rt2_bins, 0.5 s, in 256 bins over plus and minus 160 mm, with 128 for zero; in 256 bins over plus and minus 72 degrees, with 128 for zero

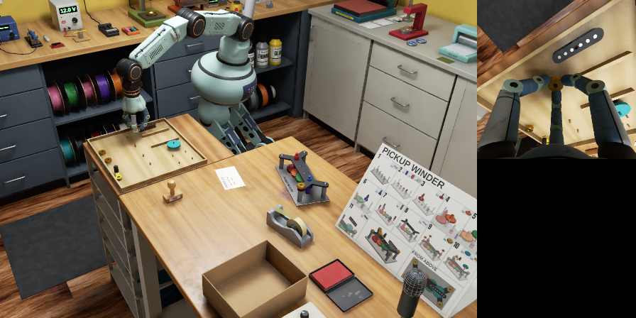R -120 -686 844, 0 0 -100, 100 2 0, 21, tips 0 -20 146, 15 8 146, -16 9 146. Base. Camera 1032 -1952 1824, -39 73 -56, 88 48 1

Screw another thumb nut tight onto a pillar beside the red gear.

0 132 133 144 128 128 133 244 128 128 128 128 128 128 128 128 128 128 128 128
